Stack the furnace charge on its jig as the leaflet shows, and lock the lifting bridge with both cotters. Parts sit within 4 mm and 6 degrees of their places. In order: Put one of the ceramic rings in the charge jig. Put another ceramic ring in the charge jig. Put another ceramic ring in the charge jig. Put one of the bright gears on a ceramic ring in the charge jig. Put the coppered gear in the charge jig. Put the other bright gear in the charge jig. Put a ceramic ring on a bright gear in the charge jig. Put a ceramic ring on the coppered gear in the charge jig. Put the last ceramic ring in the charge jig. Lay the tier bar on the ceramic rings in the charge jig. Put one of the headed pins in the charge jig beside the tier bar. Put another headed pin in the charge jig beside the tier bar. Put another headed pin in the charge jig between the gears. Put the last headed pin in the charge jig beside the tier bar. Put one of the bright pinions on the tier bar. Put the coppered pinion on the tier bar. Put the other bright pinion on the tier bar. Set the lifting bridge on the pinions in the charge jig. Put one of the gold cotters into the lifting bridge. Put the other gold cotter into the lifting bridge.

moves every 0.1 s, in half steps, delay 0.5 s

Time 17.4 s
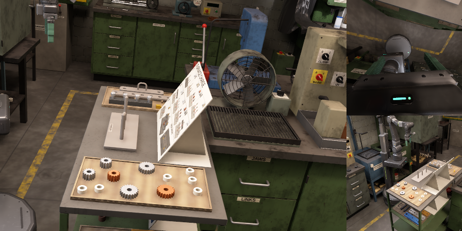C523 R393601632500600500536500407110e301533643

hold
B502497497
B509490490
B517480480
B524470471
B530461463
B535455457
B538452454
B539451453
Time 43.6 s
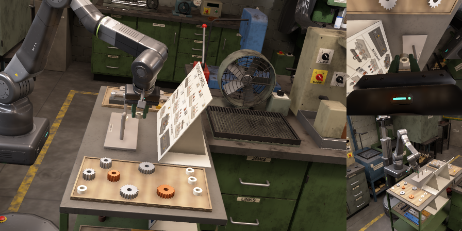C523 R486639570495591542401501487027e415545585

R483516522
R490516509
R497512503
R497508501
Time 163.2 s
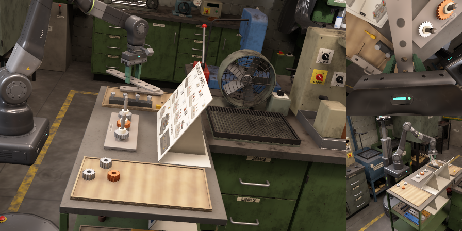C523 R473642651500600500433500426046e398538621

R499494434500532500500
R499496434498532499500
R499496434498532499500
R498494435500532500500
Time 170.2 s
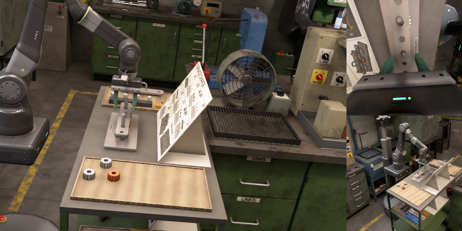C523 R472652608500600500400500495058e397536608

hold
hold
hold
R497498508
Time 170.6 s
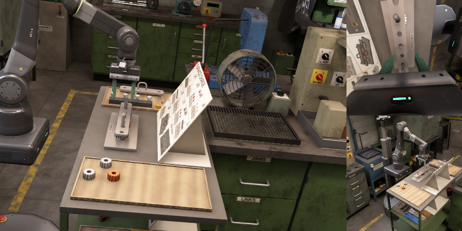C523 R469644611500600500400500495058e391535607

R495496519501500498496
R489494536
R484494554500500500491
R478496571
R476500583500500500487
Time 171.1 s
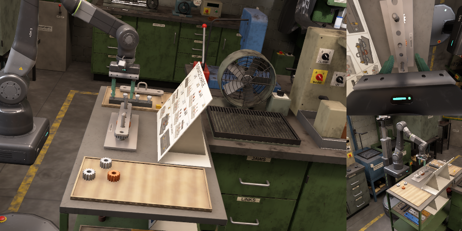C523 R469643611500600500400500495058e391535607

R474504588
R474510588
R475518591
R477524592
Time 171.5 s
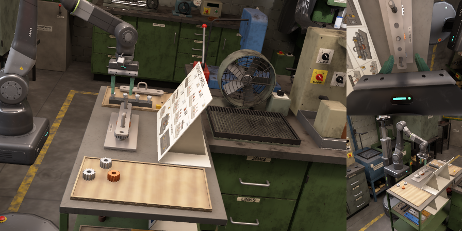C523 R467642621500600500400500495053e388534609

R475528591
R474532586
R476534581
R479532575
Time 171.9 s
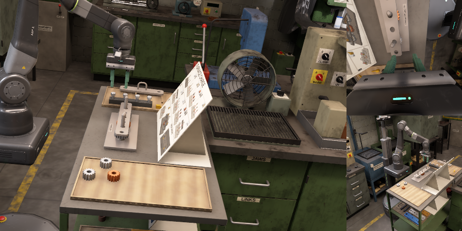C523 R461644640501600499400501495045e388535615

R482532560
R487532542502500501491
R492530523
R497526509
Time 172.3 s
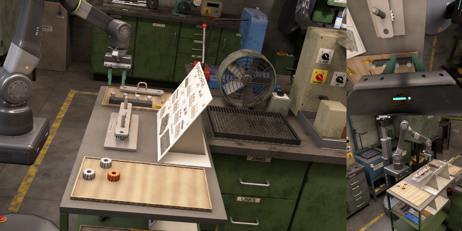C523 R456651660501600499400500495045e392537624

R497516501
R498508499
hold
hold
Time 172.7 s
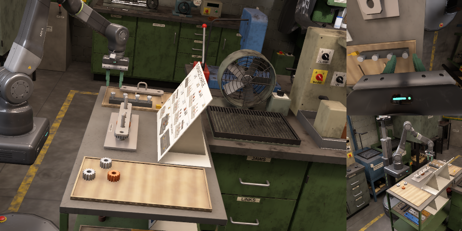C523 R453658672500600499400500495045e395540632

R499500497
hold
hold
hold
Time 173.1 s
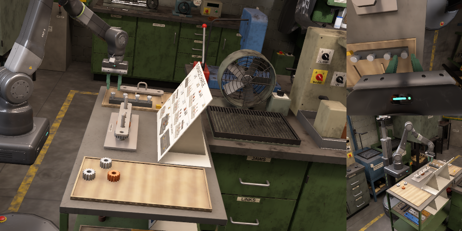C523 R452661673500600500400500495036e396541633

hold
hold
R501498498
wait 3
R499504497
R500508500
R499514502
R499518504
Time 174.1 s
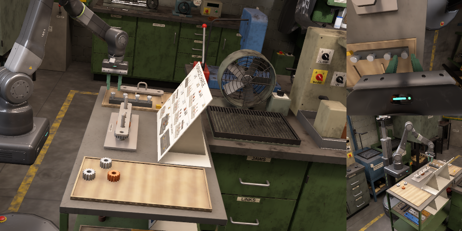C523 R453661673500600500400500495036e396541633

R499518502
R500516500
R499512497
R499506497
hold
